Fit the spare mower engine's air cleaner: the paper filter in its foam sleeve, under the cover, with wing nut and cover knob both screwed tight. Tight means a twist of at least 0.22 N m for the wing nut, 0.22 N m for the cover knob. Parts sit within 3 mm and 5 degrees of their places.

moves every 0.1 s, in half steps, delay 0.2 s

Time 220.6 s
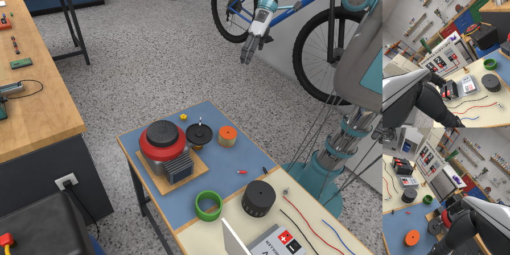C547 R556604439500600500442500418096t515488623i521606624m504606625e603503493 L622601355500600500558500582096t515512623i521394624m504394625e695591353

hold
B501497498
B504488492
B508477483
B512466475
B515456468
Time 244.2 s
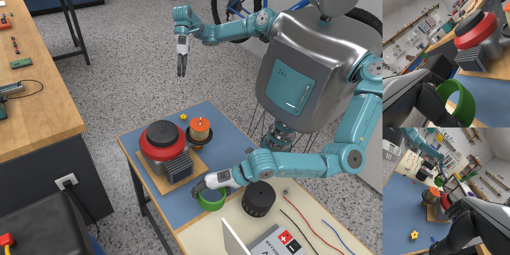C547 R495646476499599490494490401077t515501625i521593626m504593626e529643550 L522676349489599499599511505096t515510623i521395624m504404625e621643359

L488436594500516500500
L489444596500516500500
L489448596500516500500
L487450598502516500500
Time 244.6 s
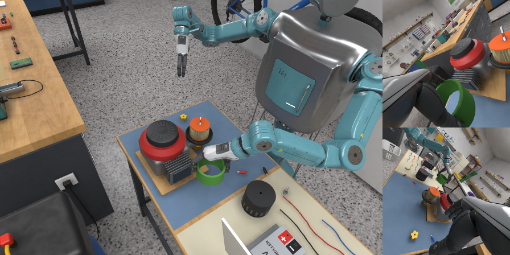C547 R495646476499599490494490401077t515501625i521593626m504593626e529643549 L520662366489599500599511494096t515510623i521395624m504404625e616640360

L486454602502516500500
L487456606500516498500
L489458606500516498500t499489502i499510503m501506500
L489460604502516500500
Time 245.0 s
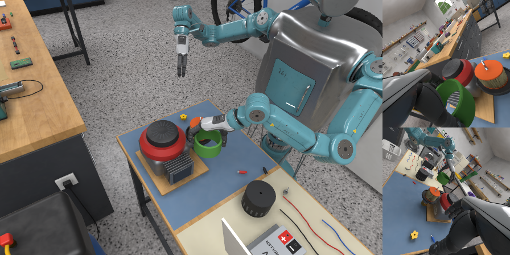C547 R495646476499599490494490401077t515501625i521593626m504593626e529643549 L517652387490599502598511483096t515510623i521395624m504404625e608637365

L492468601502514500500
L490486594500514500500
L489510582500514500500
L492536550500512500500
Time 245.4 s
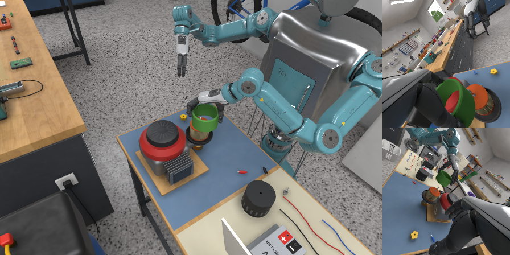C547 R495646476499599490494490401077t515501625i521593626m504593626e529643549 L516645409490599503596510473095t515510623i521395625m504404625e599634373

L496552516500510500500
L499552498
L499540496
L500522498
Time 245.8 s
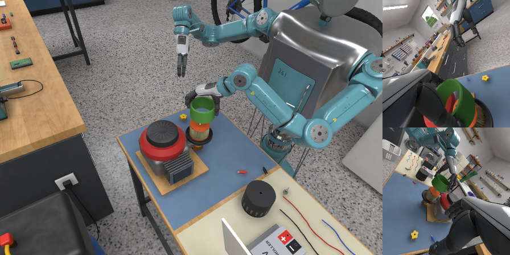C547 R495646476499599490494490401077t515501625i521593626m504593626e529643549 L514651418491600503593510465095t515510623i521395625m504404625e598637376

L500508500
L500502500
hold
hold
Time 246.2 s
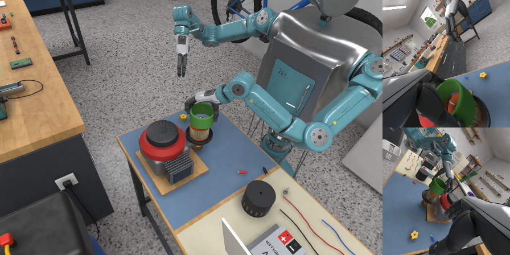C547 R495646476499599490494490401077t515501625i521593626m504593626e529643549 L514657417491599504593510465095t515510623i521395625m504404625e600640376

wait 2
L497502497501500502500
L493504496503500505500
L495512497
L498518500
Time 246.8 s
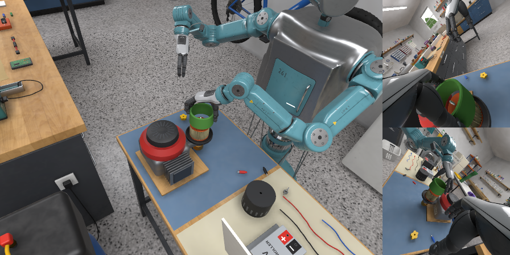C547 R495646476499599490494490401077t515501625i521593626m504593626e529643549 L513657417489599505593512465095t515510623i521395625m504404625e600641376

L500520500
L500518498
L500520498
L500524500
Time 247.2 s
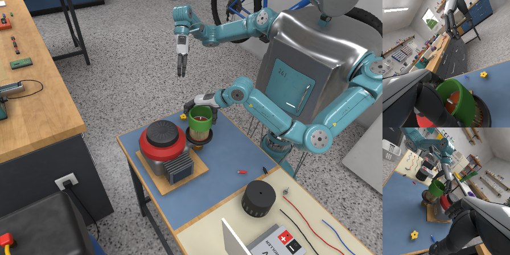C547 R495646476499599490494490401077t515501625i521593626m504593626e529643549 L513660417489599505593512465095t515510623i521395625m504404625e601642376

L500530502
L500536502
L500540502
L502540500e511514498
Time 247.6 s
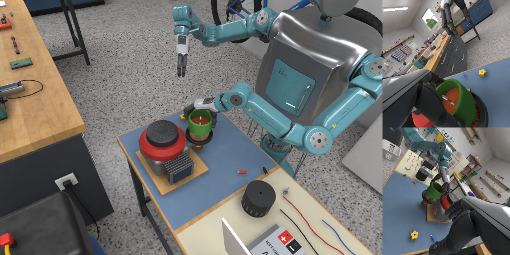C547 R495646476499599490494490401077t515501625i521593626m504593626e529643549 L513666417489599505593512465095t515510623i521395625m504404625e602644377

L502534500t500491502i498510503m501507501
L500526500
L500518502
L501514502
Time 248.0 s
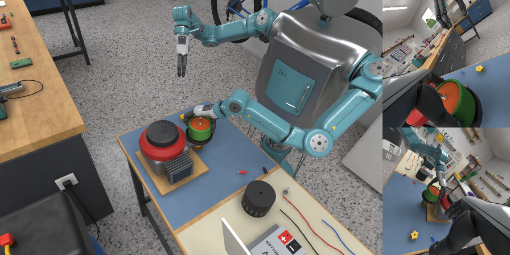C547 R495646476499599490494490401077t515501625i521593626m504593626e529643549 L513674417489599505593512465095t515510623i521396625m504404626e605648377

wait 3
L500504500t500495501i500505501m500504500
L500502500t501500500i500501500m500500501
L500502500t500501500i500499500m500499500
Lt500502500i500498499m500499500
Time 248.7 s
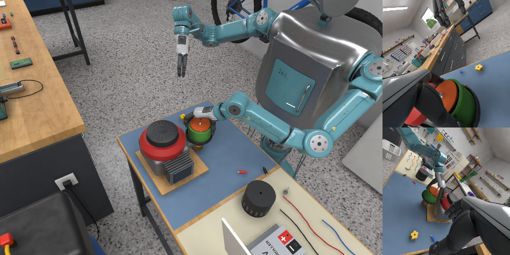C547 R495646476499599490494490401077t515501625i521593626m504593626e529643549 L513675417488599505593513465095t515510623i521396625m504404626e605649377

Lt500502500i500498499m500498500
Lt500502500i500497499m500497500
Lt500505498i500491496m500488498
Lt500507496i500492495m500487496
Lm500490497
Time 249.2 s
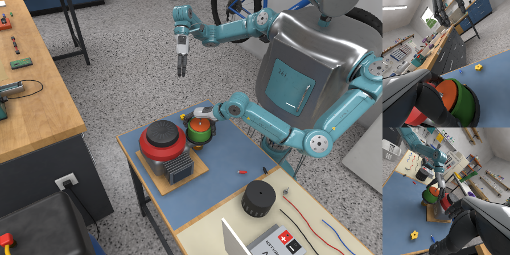C547 R495646476499599490494490401077t515501625i521593626m504593626e529643549 L513675417489599505593512465096t515517621i521390623m504398626e605649377

Lt501502498i500499499m500496498
Li500502501
L500488500i500504503
L500464500t500497501i500503502
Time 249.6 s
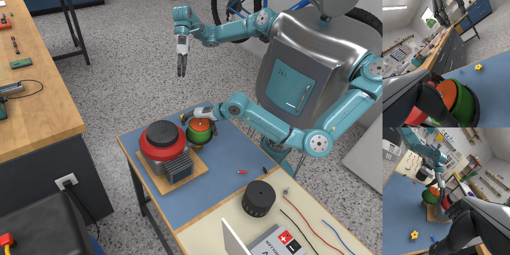C547 R495646476499599490494490401077t515501625i521593626m504593626e529643549 L513675417489599505593512465096t515521619i521386619m504388623e605649377

L498436501
L497414503t500497502
L498412501t500498501
L500430500
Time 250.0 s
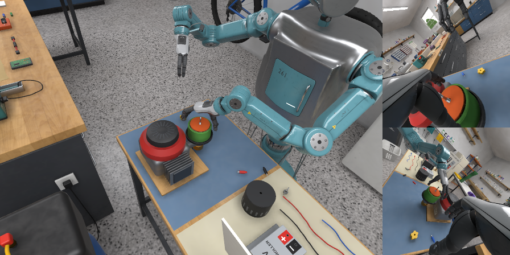C547 R495646476499599490494490401077t515501625i521593626m504593626e529643549 L513666417488599505593513465096t515519620i521389622m504388623e603646377

L502458499
L502482500
L500494500
hold
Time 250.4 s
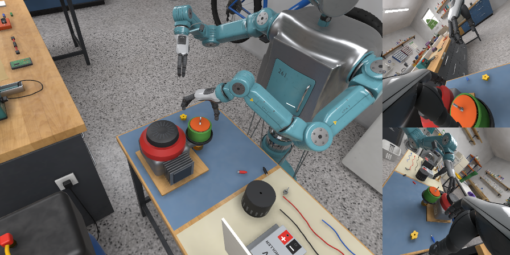C547 R495646476499599490494490401077t515501625i521593626m504593626e529643549 L513654417488599505593513465096t515517620i521389622m504388623e599639376

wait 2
Li499501500m500507501
Lt500498501i498502501m500533497
Lt500496502i496504502m501557478
Lt500496502i495504502m502557456
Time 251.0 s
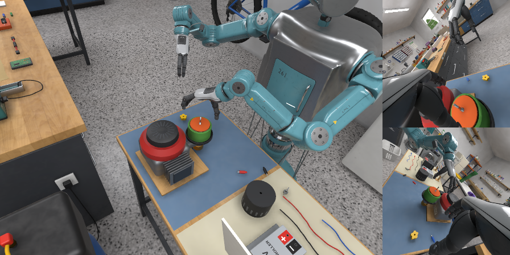C547 R495646476499599490494490401077t515501625i521593626m504593626e529643549 L513653417489599505593512465096t515517620i521390622m504389623e599639376

Lt500496502m502534460
Lt500498501m501512477
Lm501503493
Lm500501494
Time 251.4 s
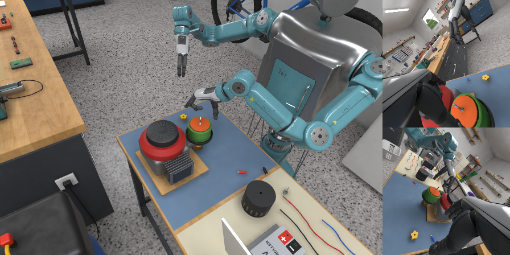C547 R495646476499599490494490401077t515501625i521593626m504593626e529643549 L513653417489599505593513465075t515513622i516394623m506454585e599639376

L503500497t500492502i500503501
L517492488500502500500t500487502i500508502
L537488474500504498500t500484501i500511502
L564498456499508498500t500488500i500512501
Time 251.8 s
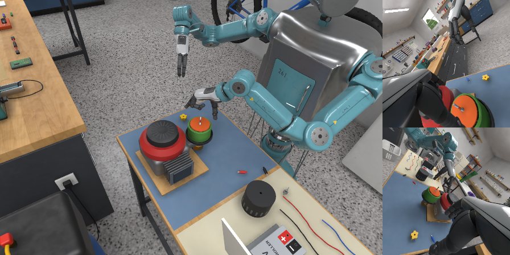C547 R495646476499599490494490401077t515501625i521593626m504593626e529643549 L514653417489599505593512465068t515509624i515396624m506456575e600639375

L585516446499510498500t500491500i500511500
L596526443499510496500t500490500i500510500
L595530447499510496500t500487500i500510500
L591532448497512495500t500489500i500510500
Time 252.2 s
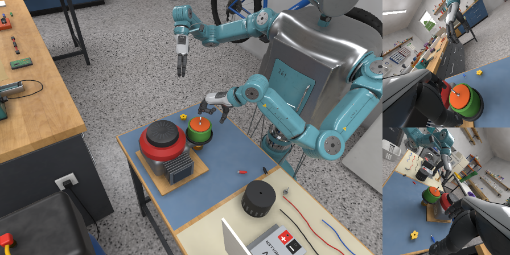C547 R495646476499599489494489401077t515501625i521593626m504593626e529643549 L525653409489599505591512460046t515494625i515410626m506456574e609642367

L589534447497512495500t500491500i500510500
L588536443499510496500t500492500i500511500
L589540439499510496500t500492500i500512500
L589542439497512495500t500498499i500505499
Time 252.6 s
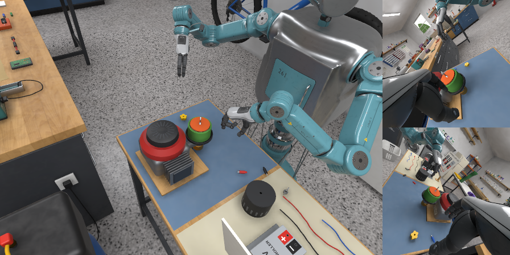C547 R495646476499599489494489401077t515501625i521593626m504593626e529643549 L544660398492600504588509453027t515481625i515422626m506456574e627646358

L590542441497512495500t501492498i501510498m500500498
L587542445499510496500t500497500i500503500m501500500
L587544447499510496500t500496499i500506499m500500499
L586544449497510495500t500492498i501509498m500500497
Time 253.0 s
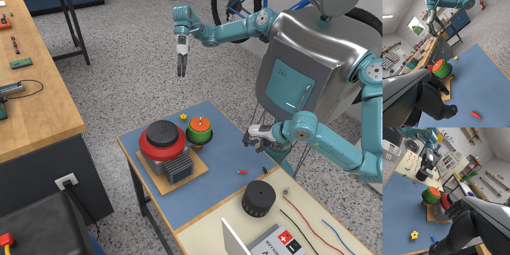C547 R495646476499599489494489401077t515501625i521593626m504593626e529643549 L563668385494600503584506446016t516475624i516432625m506456574e649646352

L586546451497510495500t499501500i499499500m500500501
L584546448499510496500m500500502
L579548447499510496500m500500502
L565560452497510495500t500502501m500500501
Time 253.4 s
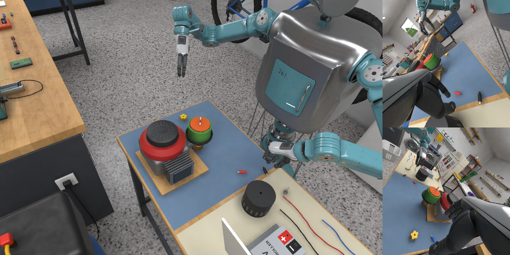C547 R495646476499599489494489401077t515501625i521593626m504593626e529643549 L583678373497600501580503440007t515469623i516438624m506457573e674639350

L551574461497510495500i500499500
L530570476
L513554491
L502530500500502500500
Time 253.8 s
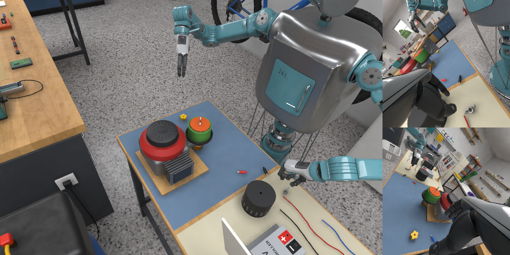C547 R495646476499599489494489401077t515501625i521593626m504593626e529643549 L595692363500600500576500434012t515473624i515434625m507457574e682636352

hold
hold
hold
L500500500
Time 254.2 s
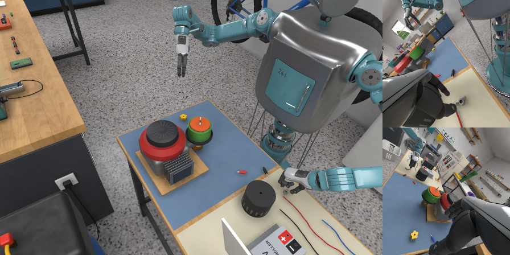C547 R495646476499599490494490401077t515501625i521593626m504593626e529643549 L596697363500600500575500434012t515473625i515434625m507457574e682638353

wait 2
L498520500500504500500
L496538499498508500500
L496540499
L496530499t500496500i500502500e489510502
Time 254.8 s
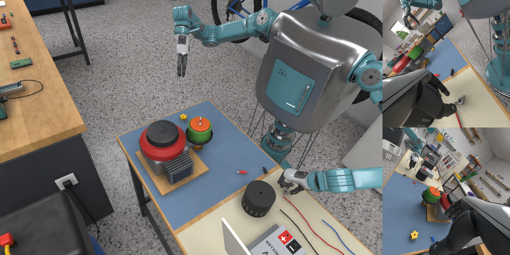C547 R495646476499599490494490401077t515501625i521593626m504593626e529643549 L596699363500600500574500432012t515473625i515434625m507457574e681639353

L500518500t500494500i500504500
hold
L500502500t500495500i500504500
Lt500495500i500504500
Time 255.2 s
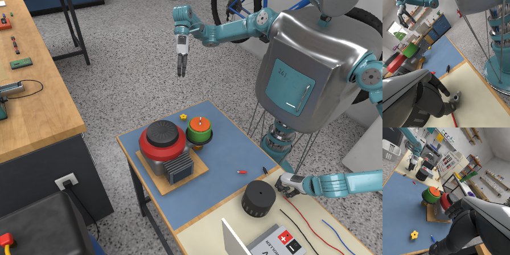C547 R495646476499599490494490401077t515501625i521593626m504593626e529643549 L595705363500600499572500431006t515468625i515437625m507457574e679642354

Lt500495500i501504500
Lt500495500i501504500
Lt500495500i501504500
Lt500495500i500504500
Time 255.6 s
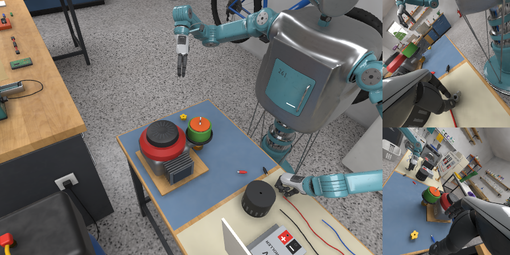C547 R495646476499599490494490401077t515501625i521593626m504593626e529643549 L595705363500600499572500431000t515463625i516442625m507457574e679642354

Lt500496499i500504500
Lt500498499i500501500
Lt501494498i501505498m500500499
Lt501490497i502508497m500500497
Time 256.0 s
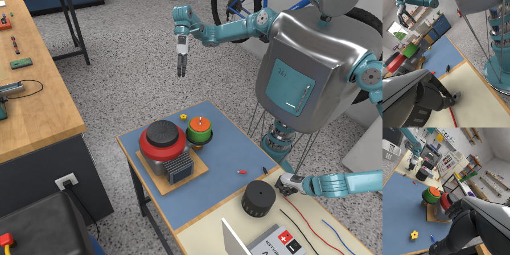C547 R495646476499599490494490401077t515501625i521593626m504593626e529643549 L595705363500600499572500431000t515460625i516444626m506457574e679642354

Lt501489496i502510496
L500492500m500500497
L500478498i501510496m500500497
L486462505m500500497
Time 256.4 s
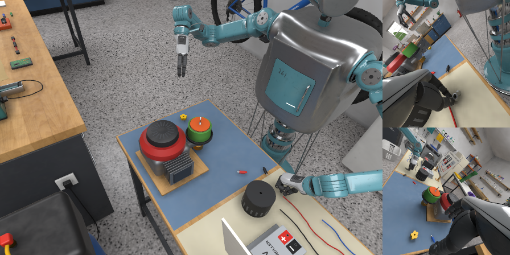C547 R495646476499599490494490401077t515501625i521593626m504593626e529643549 L595705363500600499572500431000t515458624i517445625m507457571e679642354

L464448520t501490497m500500497
L441442533502498500500
L424442543500496500500m500500497
L416446550500496500500
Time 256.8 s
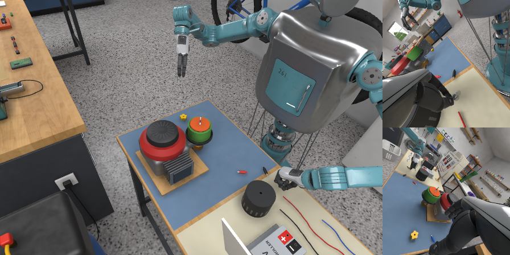C547 R495646476499599490494490401077t515501625i521593626m504593626e529643549 L589695366500600500573500431000t515458624i516445625m507456568e675642352

L412450549500496500500
L414452549500496500500m500500497
L416448552500496500500
L416446552500496500500
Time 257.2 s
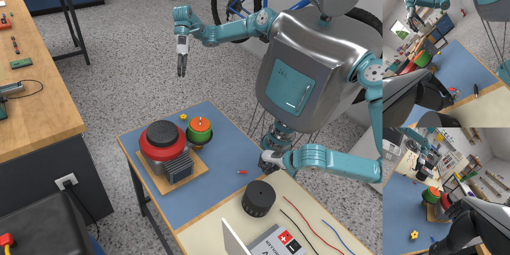C547 R495646476499599490494490401077t515501625i521593626m504593626e529643549 L571684377500600500575499434000t515458624i516445625m507456565e657647352

L414446551500496502500m500499499
L412448551500496502500
L412446551502496500500
L410446550502496500500
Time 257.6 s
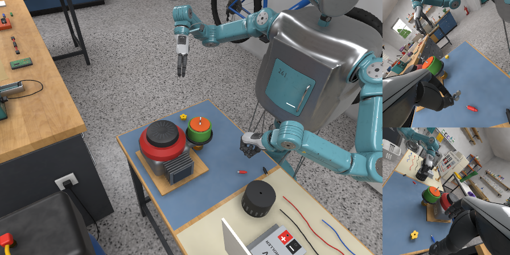C547 R495646476499599490494490401077t515501625i521593626m504593626e529643549 L556674386500600499576499435000t515458624i516445625m507456563e641648354

L407450552500494502500
L407452552
L408450550500496502500
L410450550500496502500
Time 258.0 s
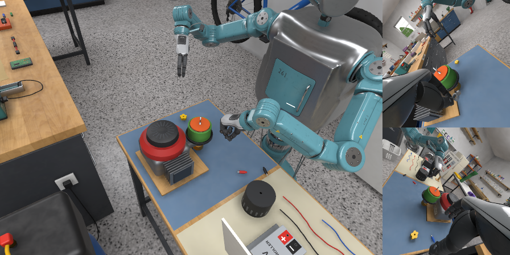C547 R495646476499599490494490401077t515501625i521593626m504593626e529643549 L534663398501600500579499438000t515458624i516445625m507455563e615642363

L411450553500496502500
L420454549500496502500
L437462540500496502500
L459484527
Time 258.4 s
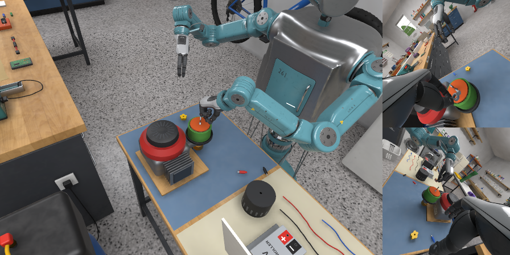C547 R495646476499599490494490401077t515501625i521593626m504593626e529643549 L516652409501600500580499440000t515458624i516445625m507455563e597631374

L478510513
L493522504
L500516500
hold
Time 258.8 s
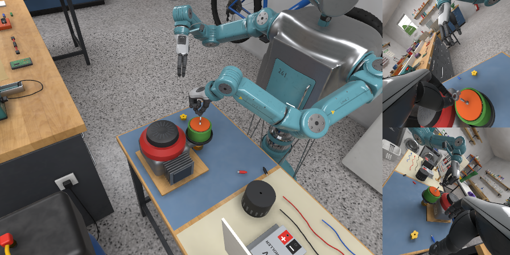C547 R495646476499599490494490401077t515501625i521593626m504593626e529643549 L511652413500600500581499441000t515458624i516445625m507455563e593628379

hold
hold
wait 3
L500508500
L500514500
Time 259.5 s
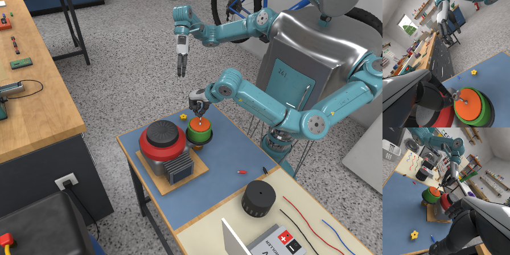C547 R495646476499599490494490401077t515501625i521593626m504593626e529643549 L511653413500600500581500441000t515458624i516445625m507455563e593630379

L502516500
L502514500
L500518502
L500524502
